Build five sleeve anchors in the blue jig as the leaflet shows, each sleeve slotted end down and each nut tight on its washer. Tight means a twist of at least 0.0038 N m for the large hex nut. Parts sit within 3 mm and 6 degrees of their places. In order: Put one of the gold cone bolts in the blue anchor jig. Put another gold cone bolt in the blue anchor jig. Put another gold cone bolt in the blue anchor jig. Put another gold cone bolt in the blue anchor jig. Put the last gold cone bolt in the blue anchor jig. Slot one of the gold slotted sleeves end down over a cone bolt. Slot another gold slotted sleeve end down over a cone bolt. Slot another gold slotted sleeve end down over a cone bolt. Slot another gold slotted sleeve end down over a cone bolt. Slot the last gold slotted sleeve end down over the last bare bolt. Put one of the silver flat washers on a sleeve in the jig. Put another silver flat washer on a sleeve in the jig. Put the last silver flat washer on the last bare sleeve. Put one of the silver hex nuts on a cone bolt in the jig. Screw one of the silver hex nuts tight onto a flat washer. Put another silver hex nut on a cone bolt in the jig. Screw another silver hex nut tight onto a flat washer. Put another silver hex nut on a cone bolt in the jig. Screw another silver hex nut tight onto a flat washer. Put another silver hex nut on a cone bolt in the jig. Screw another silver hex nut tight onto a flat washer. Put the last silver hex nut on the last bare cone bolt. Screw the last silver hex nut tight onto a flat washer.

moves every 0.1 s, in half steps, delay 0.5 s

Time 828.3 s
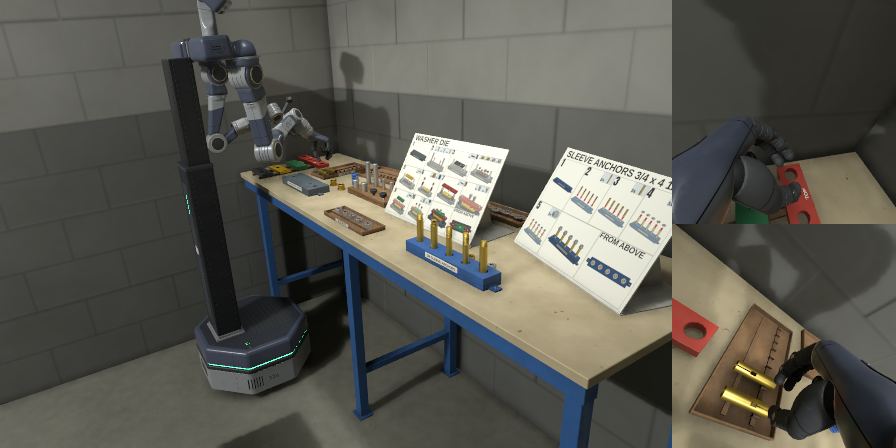C521 R476627804507600494592496540024t515527624i523567625m506567625r490541566l479539560e427596721 L443606867561571536552500415026t515474625i524432625m506433625r490460566l479461559e358596796

R500498498500500500500
hold
hold
R500502498
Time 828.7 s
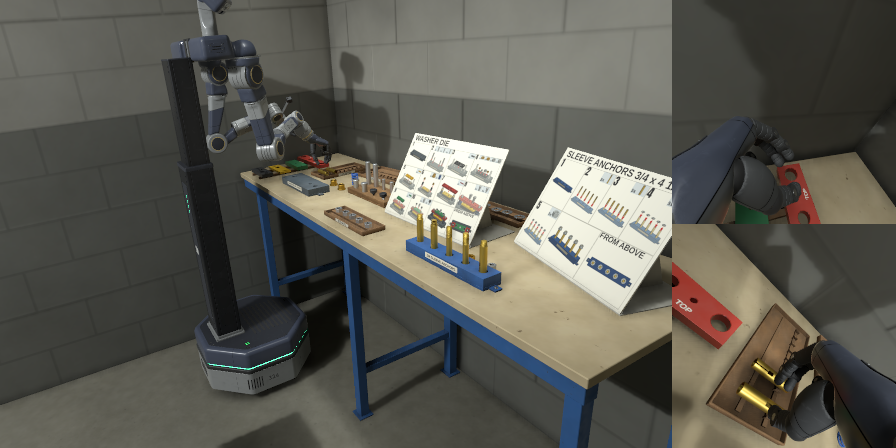C521 R475631807506599489587500548024t515527624i523567625m506567625r490541566l479539560e428595724 L443606867561571536552500415026t515474625i524432625m506433625r490460566l479461559e357596796

R500504498
R499510496
R499516496
R499520496
R498520499
R498520499
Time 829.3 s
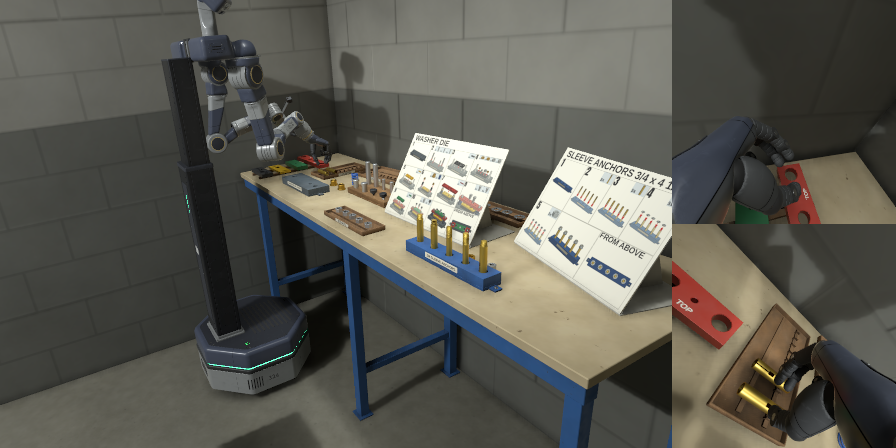C521 R475631807506599489587500549024t515527624i523567625m506567625r490541566l479539560e428595724 L443606867561571536552500415026t515474625i524432625m506433625r490460566l479461559e357596796

R500520498
R500518498
R500516498
R500512500
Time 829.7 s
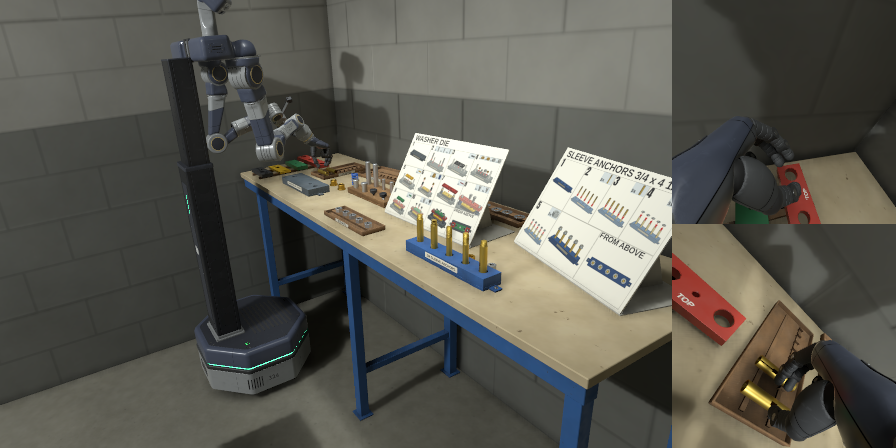C521 R475635807506599489587500548024t515527624i523567625m506567625r490541566l479539560e428595724 L443606867561571536552500415026t515474625i524432625m506433625r490460566l479461559e357596796

R500510498
R498506499
R498502499
hold
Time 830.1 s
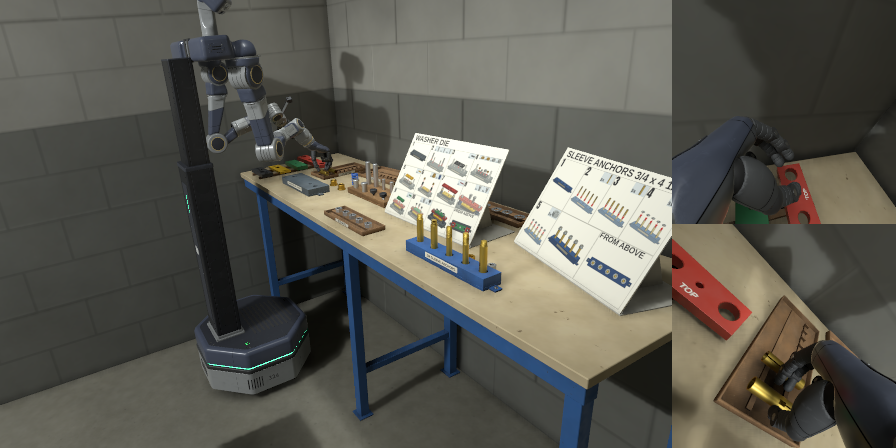C521 R475639806506599489588500548024t515527624i523567625m506567625r490541566l479539560e428595723 L443606867561571536552500415026t515474625i524432625m506433625r490460566l479461559e358596796

hold
R500500498t500503500i500496500m500496500
hold
Ri500495500m500496500
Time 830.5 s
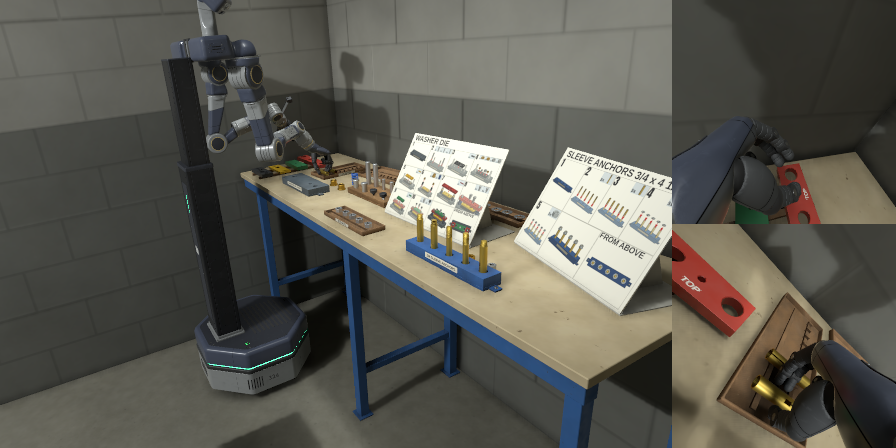C521 R475642807506599489587500548024t515527624i523567625m506566625r490541566l479539560e427595723 L443606867561571536552500415026t515474625i524432625m506433625r490460566l479461559e358596796

Rt500503500i500495500m500496500
Ri500495500m500496500
Rt500499500i500499500m501500500
Rt500503499i500499499m500499499
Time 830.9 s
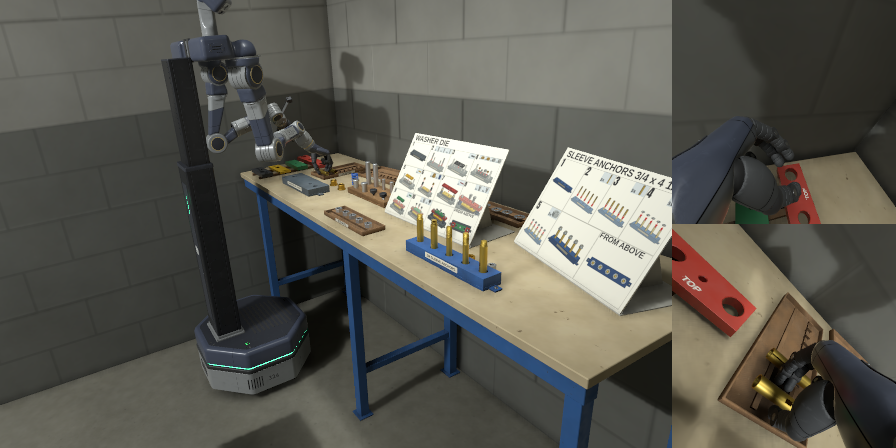C521 R475642807506599489587500548023t515527624i523566625m506565625r490541566l479539560e427595723 L443606867561571536552500415026t515474625i524432625m506433625r490460566l479461559e358596796

Rt501509498i499497498m500497498r500500497l500500498
Rt501510497m499496498l501500497
Rt501509498i499496499r500500497
Ri500495499m500496499r500500497l501501497
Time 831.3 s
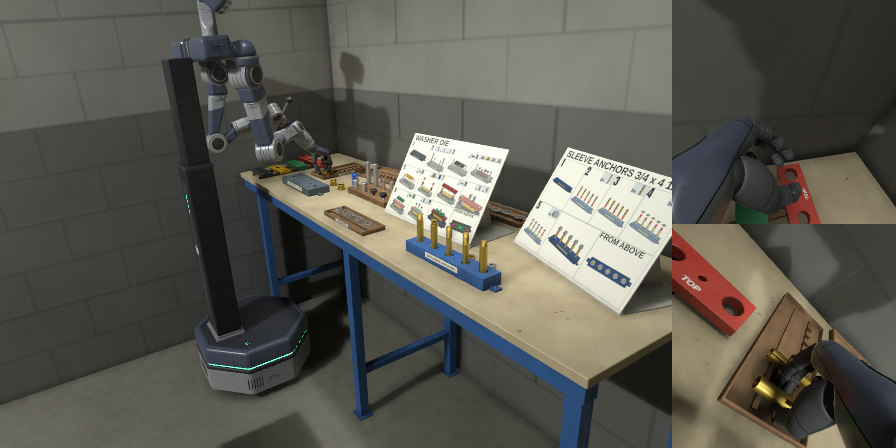C521 R475642807506599489587500548016t515530624i524561626m506561625r490541566l479539560e427595723 L443606867561571536552500415026t515474625i524432625m506433625r490460566l479461559e358596796

hold
Rr500500497l500500498
Rr500501497l500500498
hold
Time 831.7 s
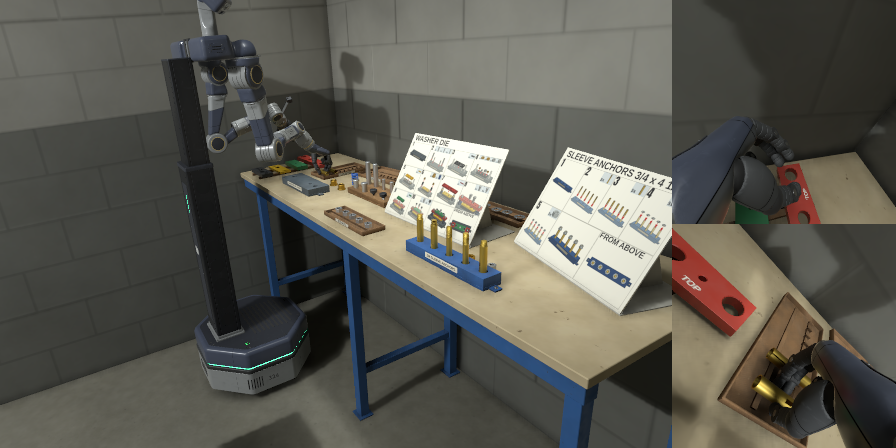C521 R475642807506599489587500548015t515531624i523561625m506561625r490541563l479539558e427595723 L443606867561571536552500415026t515474625i524432625m506433625r490460566l479461559e357596796

Rr500501497l500501498
hold
hold
R500496498r500501499l500501499
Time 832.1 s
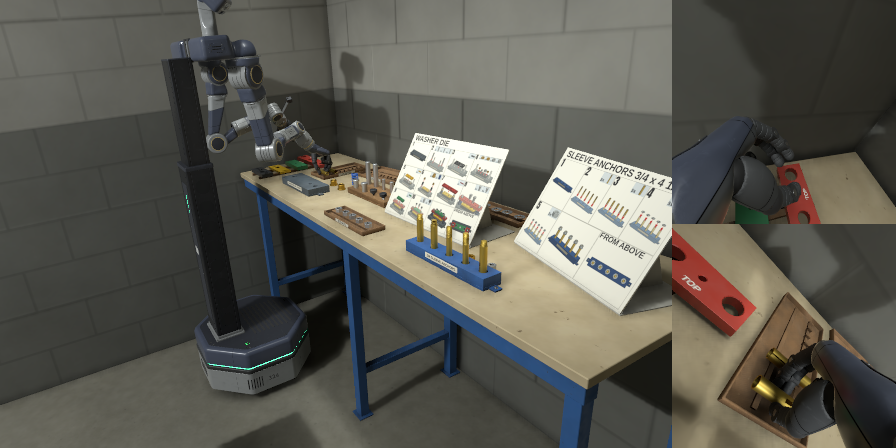C521 R475642807506599489587500548014t515531624i524560625m507561625r490541560l479539555e427595723 L443606867561571536552500415026t515474625i524432625m506433625r490460566l479461559e357596796

hold
R500494498
R498492499
R498488499
R498484499
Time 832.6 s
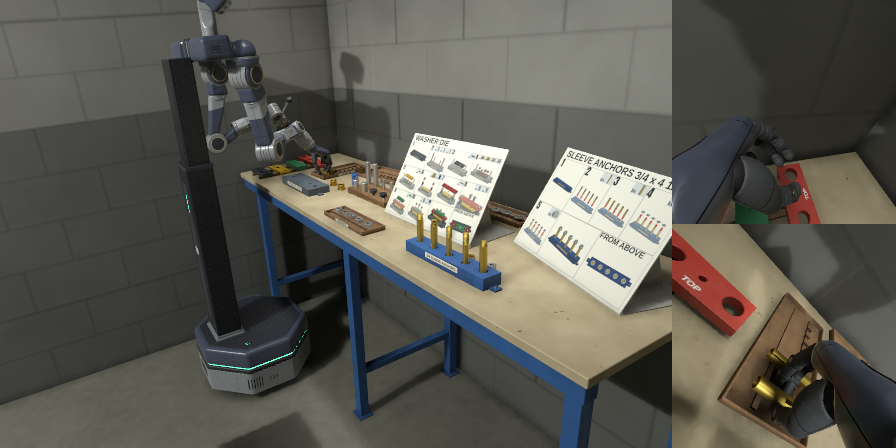C521 R475642807506599489587500548014t515531624i524560625m507561625r490542557l479540552e427595723 L443606867561571536552500415026t515474625i524432625m506433625r490460566l479461559e357596796

R500480498
R500476498
R500476498
R500478498
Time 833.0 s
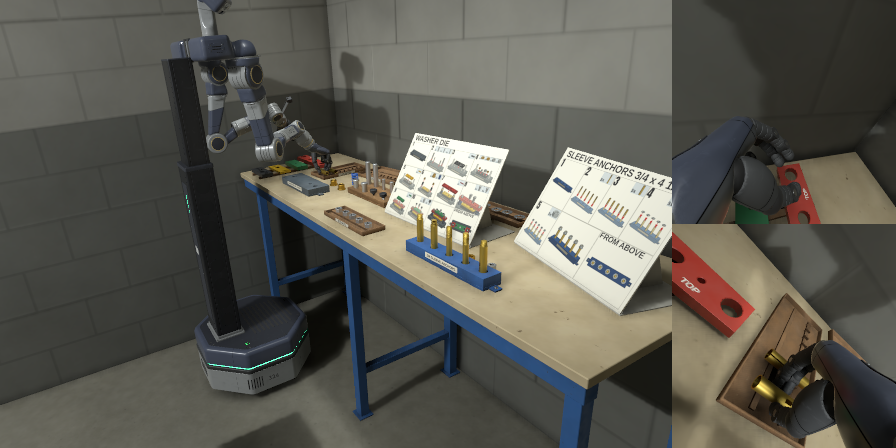C521 R475641807506599489587500548014t515531624i524560625m507561625r490542556l478541551e427595723 L443606867561571536552500415026t515474625i524432625m506433625r490460566l479461559e357596796

R500484498
R500490498
R498494499
R498496499
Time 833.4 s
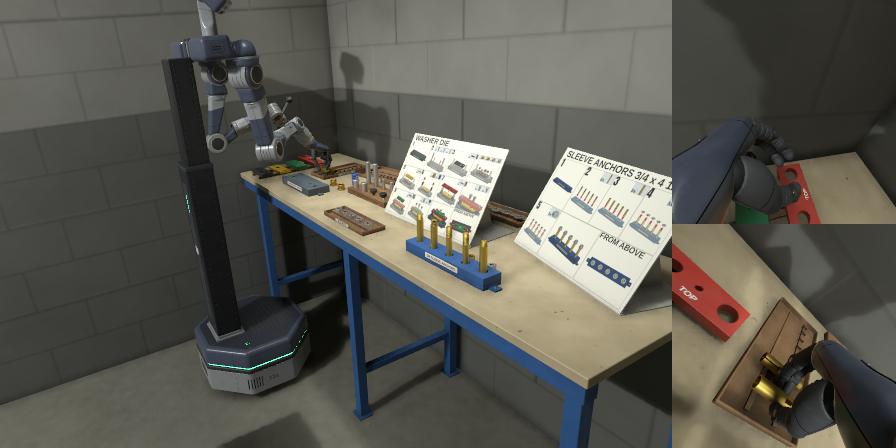C521 R475636807506599489587500548014t515531624i524560625m507561625r490542556l478541551e428595723 L443606867561571536552500415026t515474625i524432625m506433625r490460566l479461559e357596796

hold
hold
R501494494504502499500
R504490489508506498500
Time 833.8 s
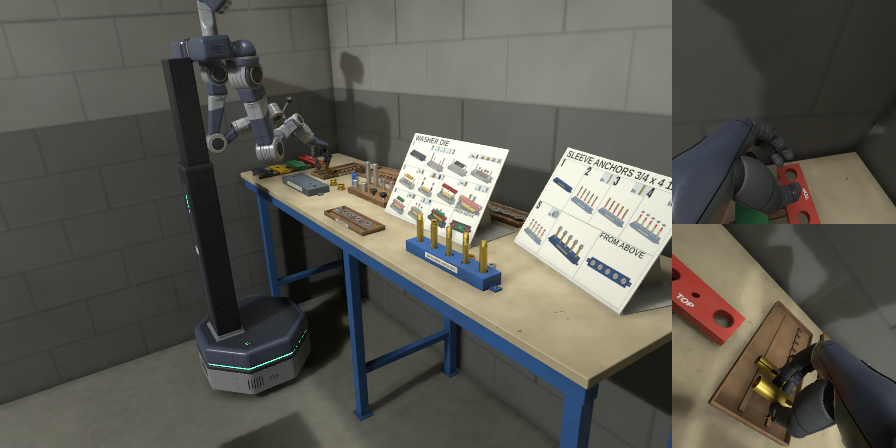C521 R475633807506599489587500548014t515531624i524560625m507561625r490542556l478541551e428595724 L443606867561571536552500415026t515474625i524432625m506433625r490460566l479461559e357596796

R506482482512510497500
R509474477518512496500
R512468471523516495500
R513464468527520492500
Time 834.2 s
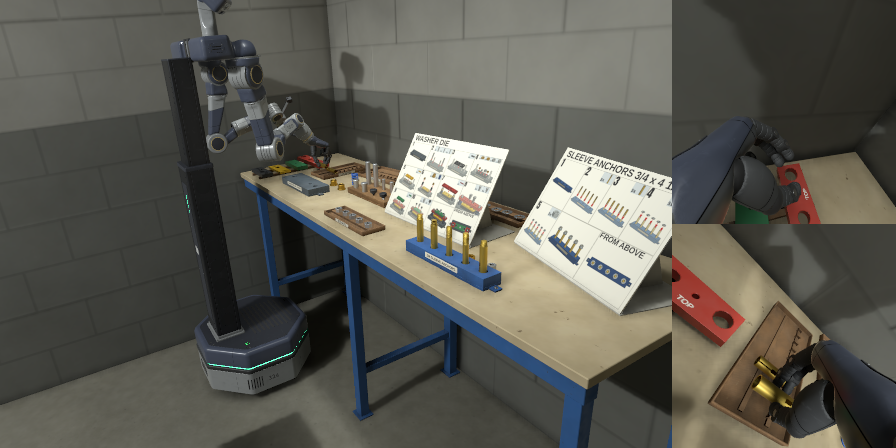C521 R475633807506599490588500548014t515531624i524560625m507561625r490542556l478541551e428595724 L443606867561571536552500415026t515474625i524432625m506433625r490460566l479461559e357596796

R513462468529522491500
R511464469529522491500
R513464466527522492500
R515466466527522494500
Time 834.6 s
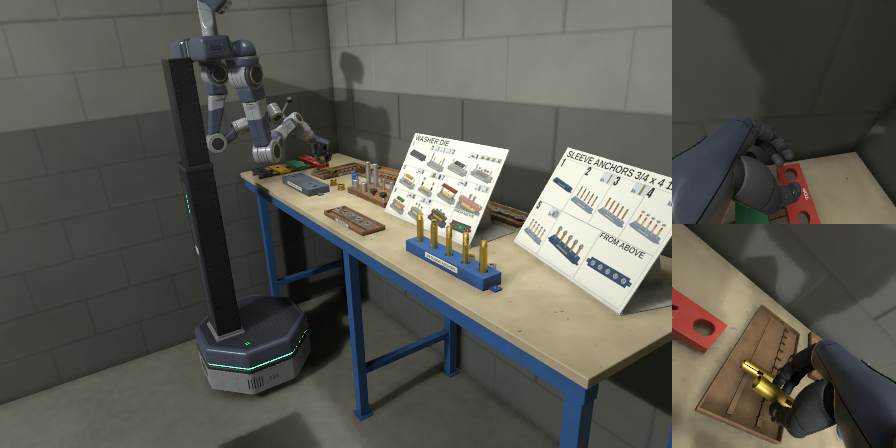C521 R477629803508600500591492541014t515531624i524560625m507561625r490542556l478541551e425596719 L443606867561571536552500415026t515474625i524432625m506433625r490460566l479461559e357596796

R516470463529520493500 L503500495500504502500
R517474459529520491500 L507502488501508504500
R520478454529522491500 L511502479502512510500
R522482454529522491500 L518504473503518514500
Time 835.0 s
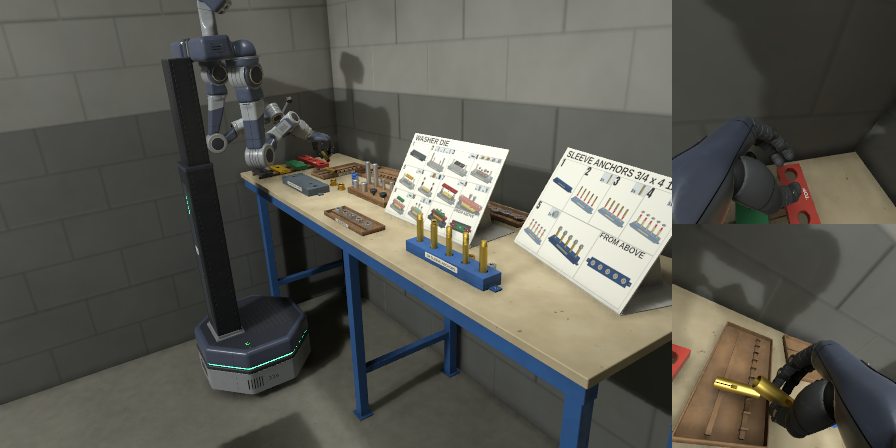C521 R480620797517597520595479522014t515531624i524560625m507561625r490542556l478541551e419597710 L443606867561571536552500415026t515474625i524432625m506433625r490460566l479461559e357596796

R522484452527522492500 L527506465506526515500
R523484449527522492500 L532508460506530517500
R523486449529522491500 L531508458505530519500
R522486452529520491500 L534508459505530521500
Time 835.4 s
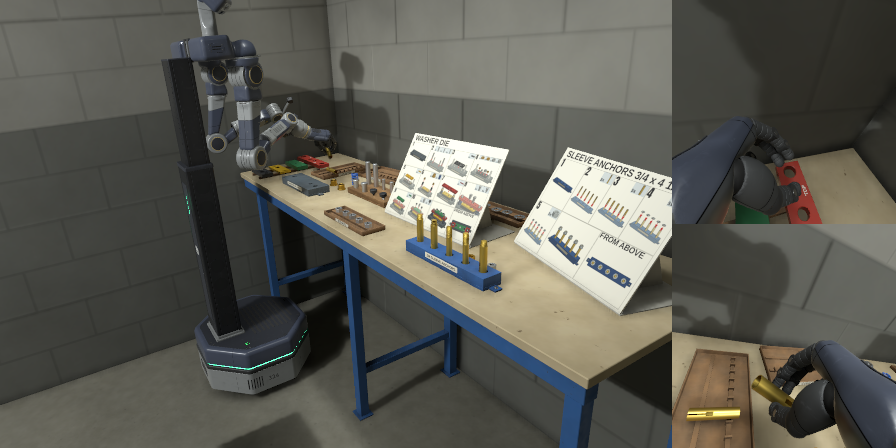C521 R484614789527589537596471501014t515531624i524560625m507561625r490542556l478541551e413597702 L444606866560572534548501412026t515474625i524432625m506433625r490460566l479461559e357596796

R522484452529520493500 L535508457505532519500
R522486452529522493500 L533508457505532519500
R522486452529522491500 L533508457505530519500
R522486452529522491500 L533508457505530519500
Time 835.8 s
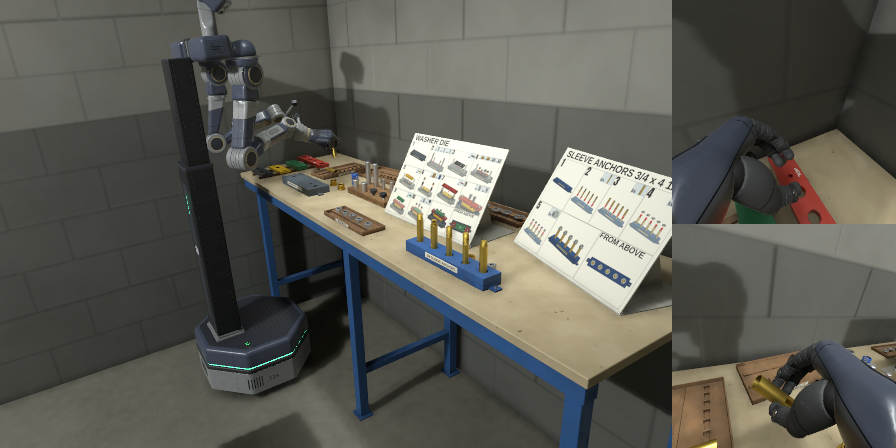C521 R490610779540578549592467478014t515531624i524560625m507561625r490542556l478541551e406595694 L450608857556578526529510405026t515474625i524432625m506433625r490460566l479461559e357596797

R522486452529522491500 L531508458505530519500
R524486451529522491500 L533508457505532519500
R524486451529522493500 L533508457505532519500
R524484453529522493500 L533508457505530519500
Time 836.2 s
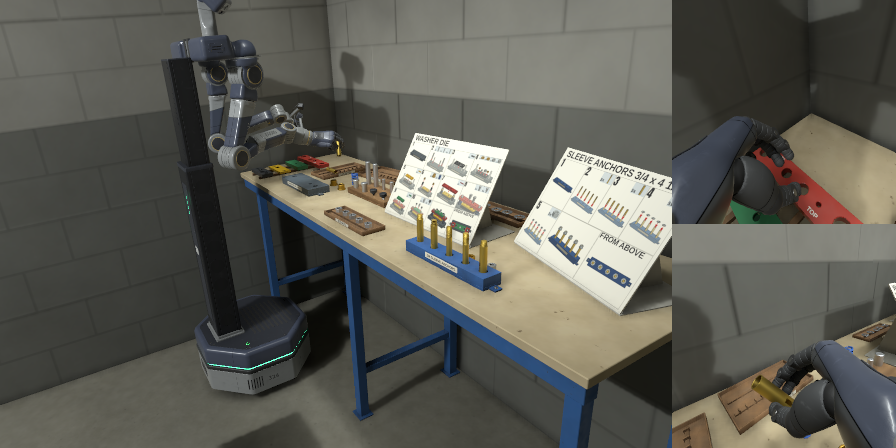C521 R497606767554561558583470454014t515531624i524560625m507561625r490542556l478541551e398592688 L459611846547587515501517401026t515474625i524432625m506433625r490460566l479461559e361597800

R522484454527522492500 L535510455505530519500
R522486454527522492500 L535510457507532519500
R522486454529522491500 L535508457507532519500
R523486456529522491500 L533508457505530519500
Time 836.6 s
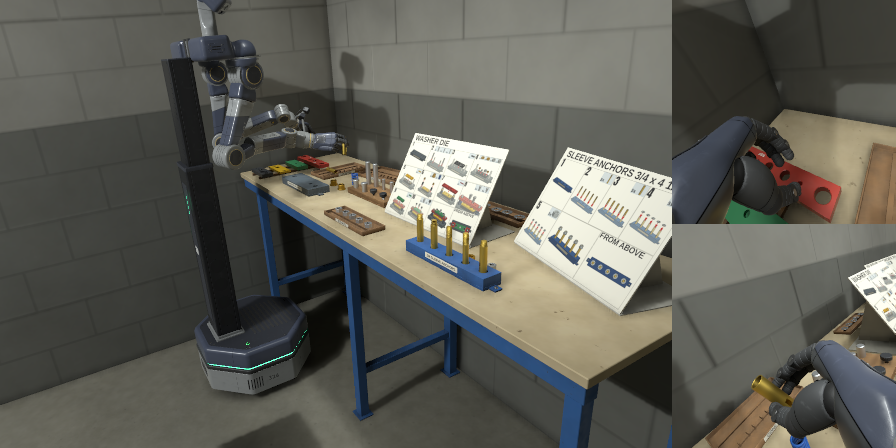C521 R502603758566546560574476437014t515531624i524560625m507561625r490542556l478541551e395591688 L465613838537592510478519404026t515474625i524432625m506433625r490460566l479461559e364597802

R520488461525518492500 L532512460505530519500
R517490467521516495500 L530516460505530519500
R511492477516512496500 L526522463504528518500
R505494486510506498500 L525528467504528518500
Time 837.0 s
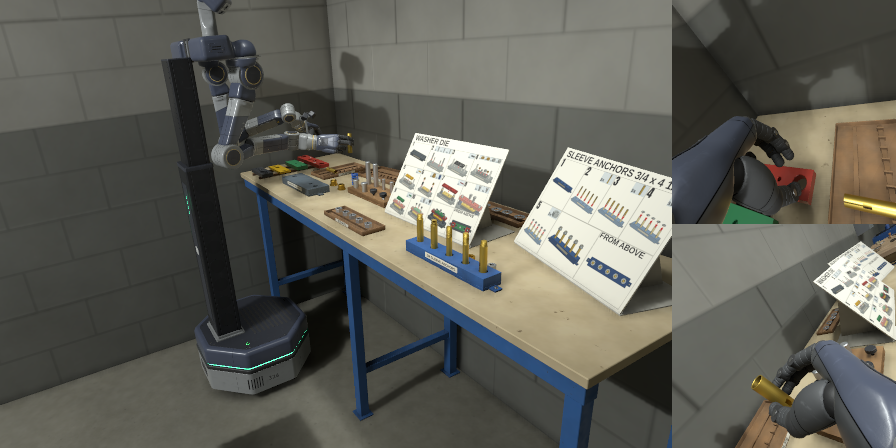C521 R508599747578529556561487422014t515531624i524560625m507561625r490542556l478541551e393590689 L472616828525597507453518414026t515474625i524432625m506433625r490460566l479461559e371597805

R501496494 L522534470504526518500
L518538473504526516500
L517534476503524514500
L514528480503518512500
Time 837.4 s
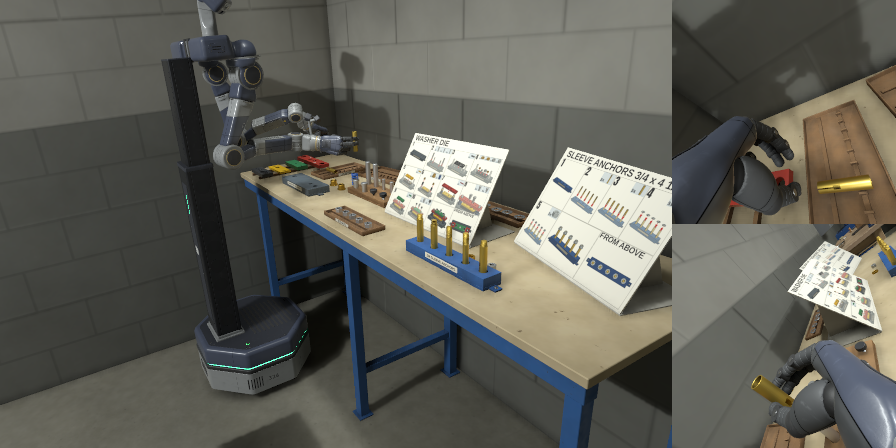C521 R512596739586515549549499413014t515531624i524560625m507561625r490542556l478541551e394591691 L479619819511599507432512428026t515474625i524432625m506433625r490460566l479461559e380596808

L509520486502512508500
R498498499 L506512492501508504500
L501504496500506502500
L498500499
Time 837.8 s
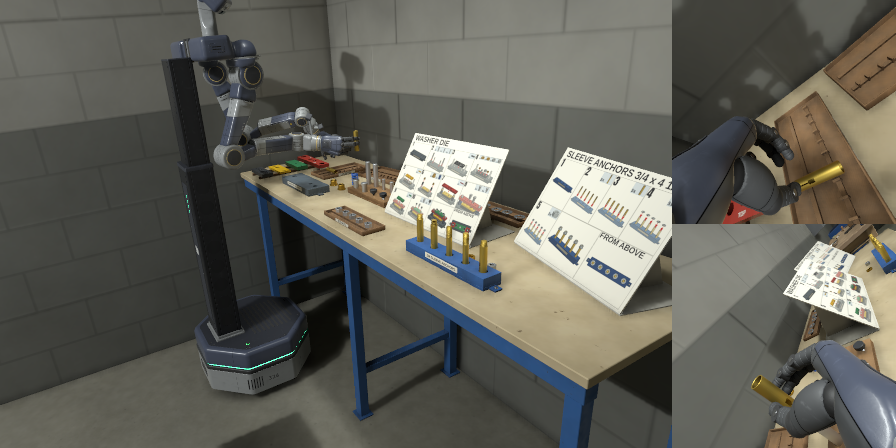C521 R513596737587514548548501412014t515531624i524560625m507561625r490542556l478541551e394591692 L484627813499600509418504443026t515474625i524432625m506433625r490460566l479461559e386594809

hold
hold
hold
hold
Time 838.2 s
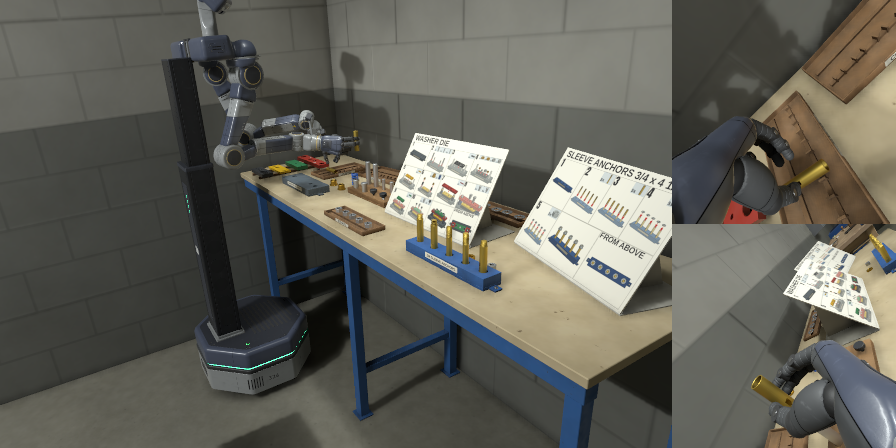C521 R513596737587514548548501412014t515531624i524560625m507561625r490542556l478541551e394591692 L486631810494599511413500451026t515474625i524432625m506433625r490460566l479461559e390593810

R499498502
R497498503
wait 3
L498502500
L498506500
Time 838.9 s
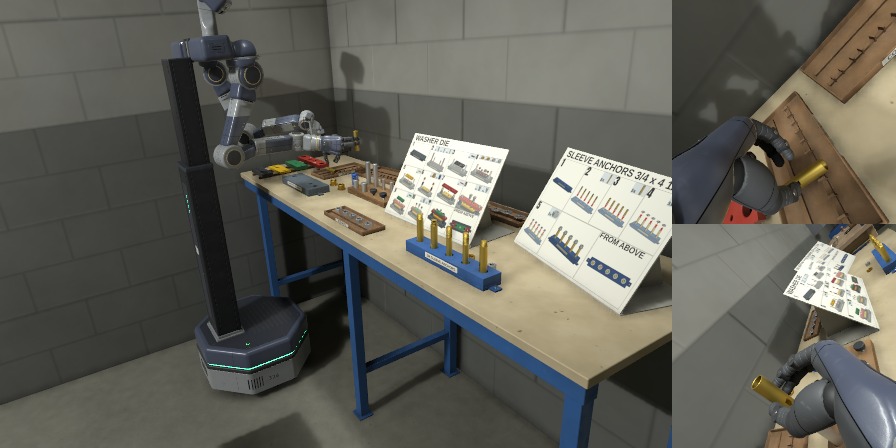C521 R513595738587514548548501412014t515531624i524560625m507561625r490542556l478541551e394592692 L486631810494599511412500452026t515474625i524432625m506433625r490460566l479461559e390593810

L496510501
L494514501
L495520503
L497522503
L496520501
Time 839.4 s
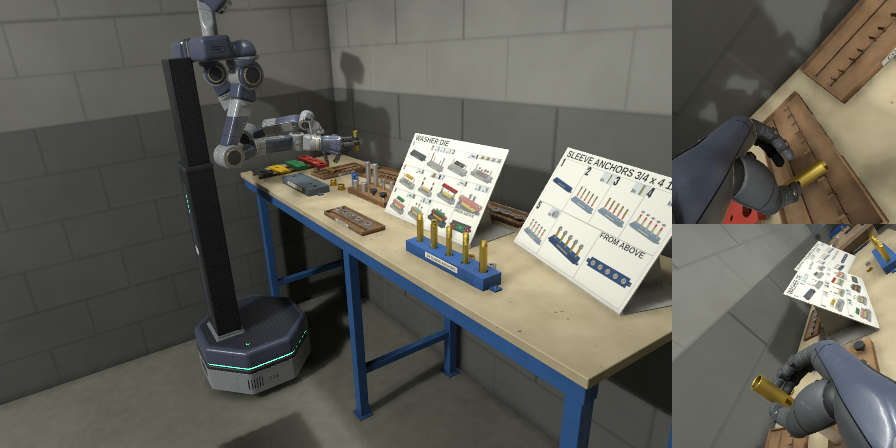C521 R513595738587514548548501412014t515531624i524560625m507561625r490542556l478541551e394591692 L486632810494599511412500452026t515474625i524432625m506433625r490460566l479461559e390593810

L496520501
L498518500
L498516500
L498512500
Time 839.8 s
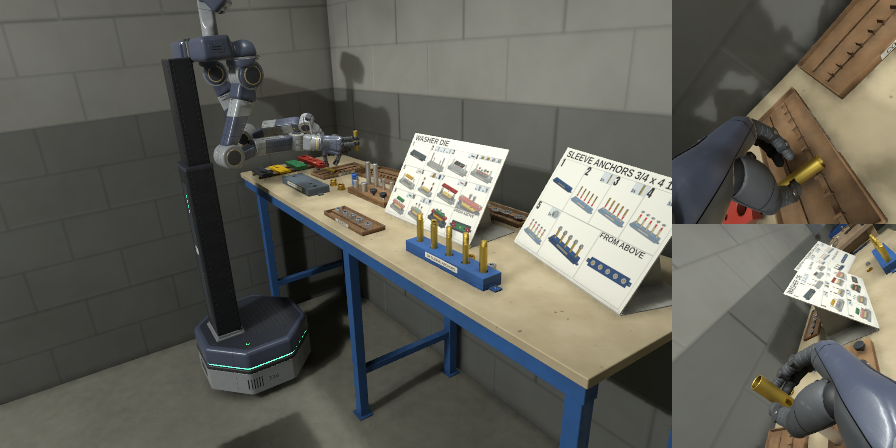C521 R513595738587514548548501412014t515531624i524560625m507561625r490542556l478541551e394591692 L486635810494599511412500452026t515474625i524432625m506433625r490460566l479461559e389594810

L498508499
L498506499
L498504500
hold
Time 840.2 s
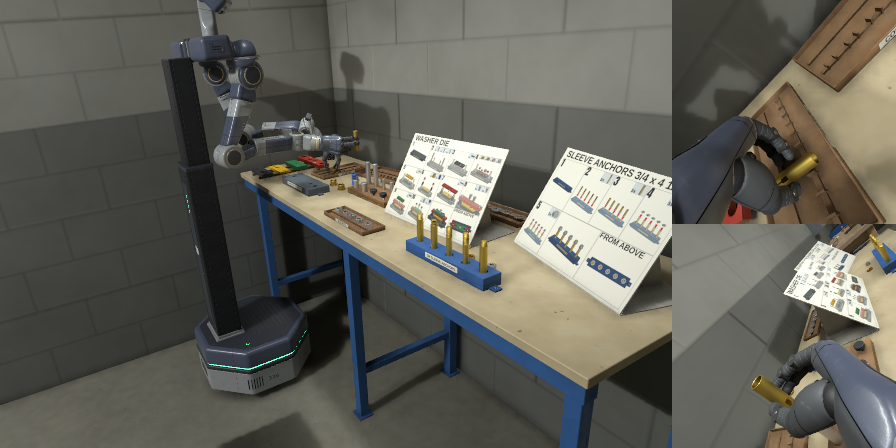C521 R513595738587514548548501412014t515531624i524560625m507561625r490542556l478541551e394591692 L485640811494599511412500452026t515474625i524432625m506433625r490460566l479461559e388594809

hold
Lt500495500i500505500m500505500
Rt502509498i498495499m499495498r499501499l500501499 Lt500494500
Lt500494500i500506500m500505500
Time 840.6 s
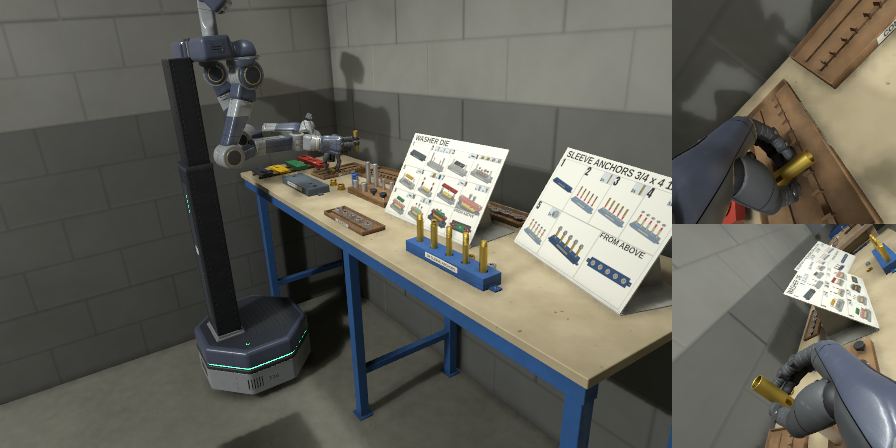C521 R513595738587514548548501412014t515531624i524560625m507561625r490542556l478541551e394591692 L485642810494599511412500452026t515474625i524432625m506433625r490460566l479461559e388594809

Lt499494500i500506500m500506500
Lt499499500i500506500m500501500
Lt500495498i499502499m500502499
Lt501490497i499502499m500503498r500499498l500500498
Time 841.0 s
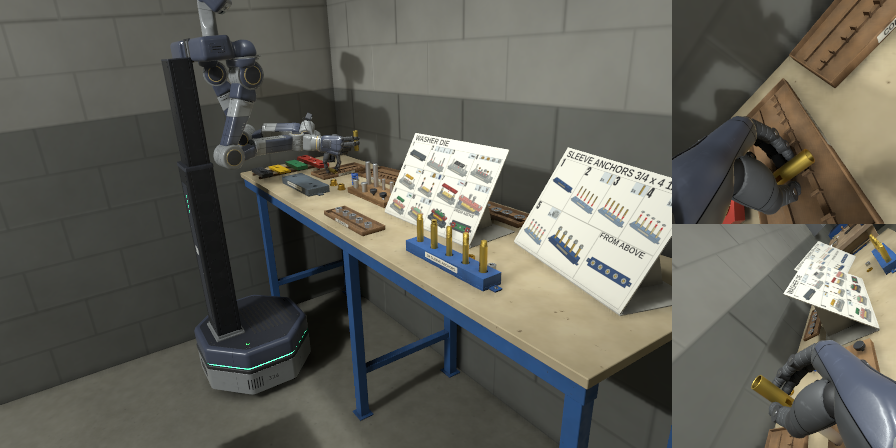C521 R513595738587514548548501412014t515531624i524560625m507561625r490542556l478541551e394591692 L485643811494599511412500452021t515472625i524435626m506435626r490460566l479461559e388594809

Lt502486496i499503498m500505497r500500497l501500497
Lt501488496i499505498
Lt501489497i499506498m499506498r500500497l501499497
Rt500509497i500495498m500497498 Lr500500497
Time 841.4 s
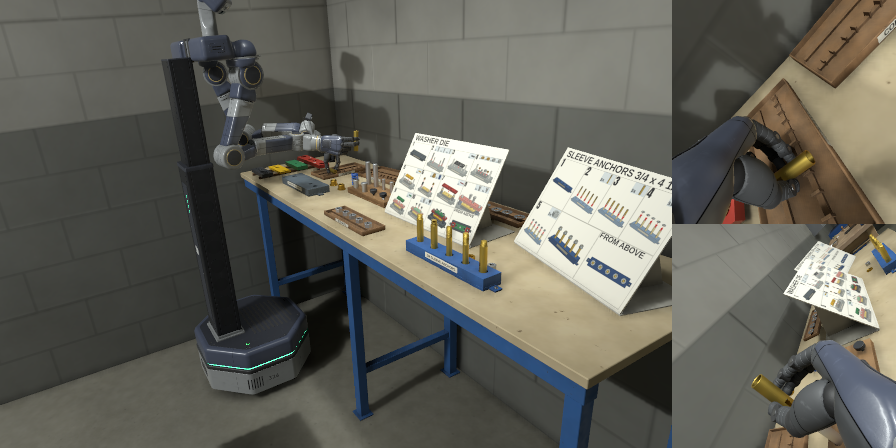C521 R513595738587514548548501412014t516531624i523560626m506560625r490543555l478542550e394591692 L485643811494599511412500452016t515470626i524440626m506438626r490460566l479461559e388594809

L498496499l500500498
L498492499m500506498r500499497l500500498
L498490500
L498488500r500499497l500499498
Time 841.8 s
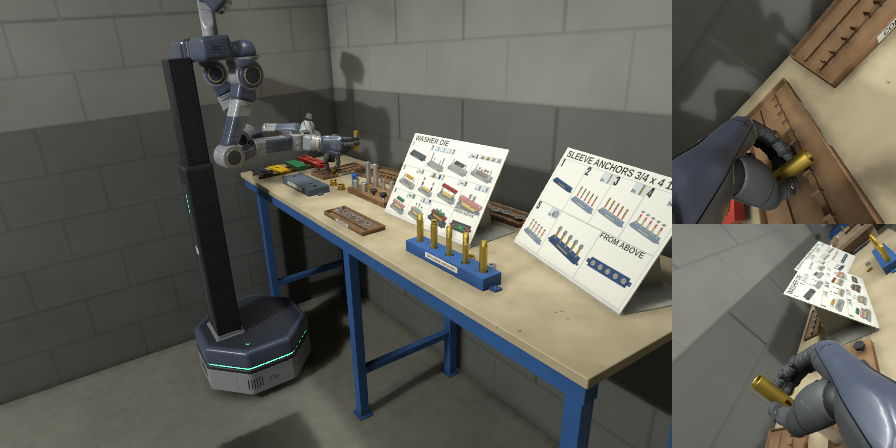C521 R513595738587514548548501412014t516531624i523560626m506560625r490543555l478542550e394591692 L485643811494599511412500452013t515467624i524439625m507438625r490460563l479461557e388594809

L498486500
L498480500
L498476500r500499498l500499499
L498476499
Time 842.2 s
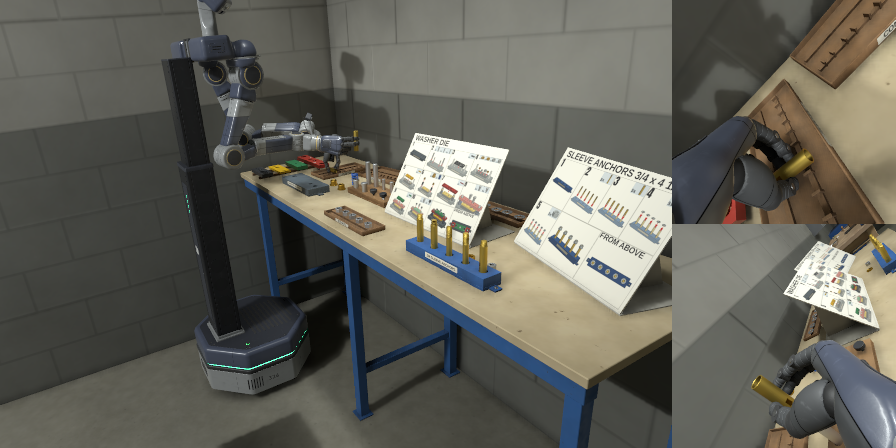C521 R513595738587514548548501412014t515531624i523560625m506561625r490543555l478542550e394591692 L485641810494599511412500452013t515467625i524439625m506439626r490459559l479460553e388594809

L498478500
L498482500
L498488500
L498492500
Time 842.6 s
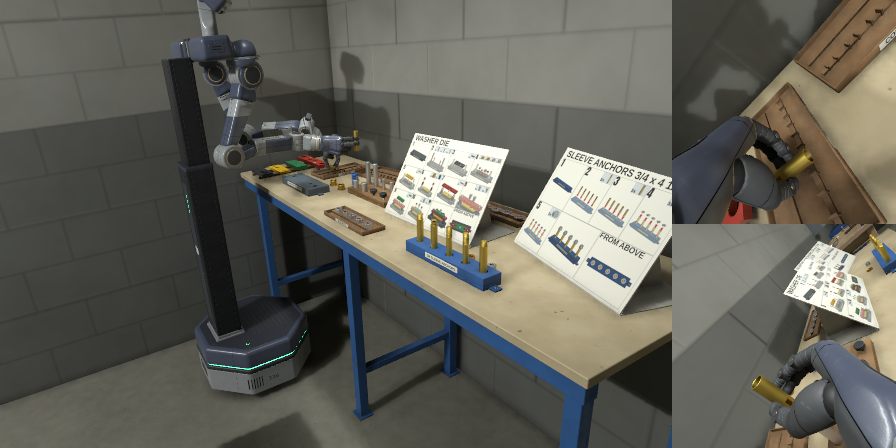C521 R513595738587514548548501412014t515531624i523560625m506561625r490543555l478542550e394591692 L485638811494599511412500452013t515467625i524439625m506439626r490459558l479459552e388594809

hold
hold
hold
hold
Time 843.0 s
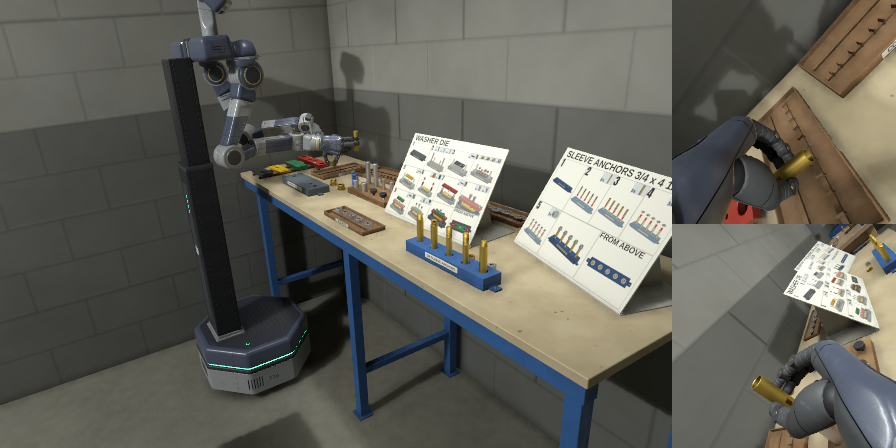C521 R513595738587514548548501412014t515531624i523560625m506561625r490543555l478542550e394591692 L485634811494599511412500452013t515467625i524439625m506439626r490458556l478458551e388594810

Le500502490
Le499502478
Le498502476
Le499502478
Le499502478
Le499500478
